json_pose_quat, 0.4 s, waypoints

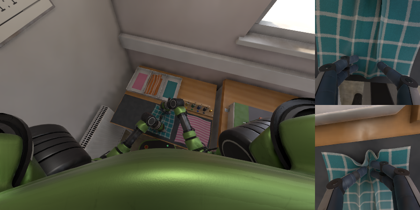R 406 -83 15, 0 1 -100, -39 -92 -1, 6, tips 0 -9 142, 12 15 144, -12 13 144. L 253 -17 18, 1 2 -100, -39 -92 -2, 41, tips 0 30 145, 12 -28 146, -12 -28 146. Base. Head -3 66. Camera 90 -4 877, 41 -2 -91, -5 -100 0
{"right": {"position": [0.406, -0.083, 0.015], "rotation": [0.004, -0.980, 0.198, -0.001], "gripper": 0.006, "thumb": [0.000, -0.009, 0.142], "index": [0.012, 0.015, 0.144], "middle": [-0.012, 0.013, 0.144]}, "left": {"position": [0.253, -0.017, 0.018], "rotation": [0.011, -0.980, 0.198, -0.003], "gripper": 0.041, "thumb": [0.000, 0.030, 0.145], "index": [0.012, -0.028, 0.146], "middle": [-0.012, -0.028, 0.146]}, "base": [0.000, 0.000, 0.000], "head": [-0.054, 1.152]}

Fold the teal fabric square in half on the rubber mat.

{"right": {"position": [0.406, -0.081, 0.015], "rotation": [0.036, -0.979, 0.198, -0.005], "gripper": 0.014, "thumb": [0.000, -0.017, 0.145], "index": [0.012, 0.018, 0.146], "middle": [-0.012, 0.017, 0.146]}, "left": {"position": [0.253, -0.014, 0.015], "rotation": [0.038, -0.979, 0.198, -0.007], "gripper": 0.054, "thumb": [0.000, 0.037, 0.146], "index": [0.012, -0.035, 0.147], "middle": [-0.012, -0.035, 0.147]}, "head": [-0.063, 1.134]}
